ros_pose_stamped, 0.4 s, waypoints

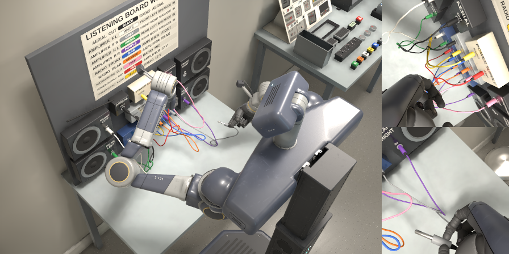R 359 -183 186, 9 79 -60, 45 -57 -69, 2, tips 18 34 107, 19 56 108, 6 45 62, -10 43 55, -22 42 51. L 513 -14 424, 29 -85 -43, -13 -48 87, 13, tips 17 -27 106, 17 -67 108, 6 -44 74, -10 -40 66, -22 -39 60. Base. Camera -272 718 1571, 42 -45 -79, -71 -70 2
right_pose: {position: {x: 0.3593, y: -0.1827, z: 0.1863}, orientation: {x: -0.875, y: -0.188, z: -0.142, w: 0.423}}
right_gripper: {position: 0.0015}
right_thumb: {thumb_x: 0.0175, thumb_y: 0.0341, thumb_z: 0.1066}
right_index: {index_x: 0.0190, index_y: 0.0558, index_z: 0.1084}
right_middle: {middle_x: 0.0065, middle_y: 0.0453, middle_z: 0.0622}
right_ring: {ring_x: -0.0104, ring_y: 0.0433, ring_z: 0.0554}
right_little: {little_x: -0.0221, little_y: 0.0421, little_z: 0.0508}
left_pose: {position: {x: 0.5127, y: -0.0138, z: 0.4241}, orientation: {x: 0.846, y: 0.018, z: 0.160, w: 0.508}}
left_gripper: {position: 0.0130}
left_thumb: {thumb_x: 0.0170, thumb_y: -0.0273, thumb_z: 0.1062}
left_index: {index_x: 0.0172, index_y: -0.0668, index_z: 0.1080}
left_middle: {middle_x: 0.0063, middle_y: -0.0437, middle_z: 0.0739}
left_ring: {ring_x: -0.0099, ring_y: -0.0402, ring_z: 0.0657}
left_little: {little_x: -0.0215, little_y: -0.0387, little_z: 0.0599}
base: {forward: 0.0000, left: 0.0000, turn_left: 0.000}

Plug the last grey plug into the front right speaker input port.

right_pose: {position: {x: 0.4151, y: -0.2010, z: 0.2217}, orientation: {x: -0.861, y: -0.051, z: -0.171, w: 0.477}}
right_gripper: {position: 0.0004}
right_thumb: {thumb_x: 0.0202, thumb_y: 0.0481, thumb_z: 0.0984}
right_index: {index_x: 0.0222, index_y: 0.0418, index_z: 0.0994}
right_middle: {middle_x: 0.0065, middle_y: 0.0445, middle_z: 0.0628}
right_ring: {ring_x: -0.0107, ring_y: 0.0437, ring_z: 0.0551}
right_little: {little_x: -0.0216, little_y: 0.0420, little_z: 0.0508}
left_pose: {position: {x: 0.5129, y: -0.0135, z: 0.4238}, orientation: {x: 0.846, y: 0.018, z: 0.160, w: 0.508}}
left_gripper: {position: 0.0131}
left_thumb: {thumb_x: 0.0169, thumb_y: -0.0272, thumb_z: 0.1063}
left_index: {index_x: 0.0172, index_y: -0.0670, index_z: 0.1078}
left_middle: {middle_x: 0.0063, middle_y: -0.0437, middle_z: 0.0733}
left_ring: {ring_x: -0.0100, ring_y: -0.0404, ring_z: 0.0657}
left_little: {little_x: -0.0213, little_y: -0.0386, little_z: 0.0600}
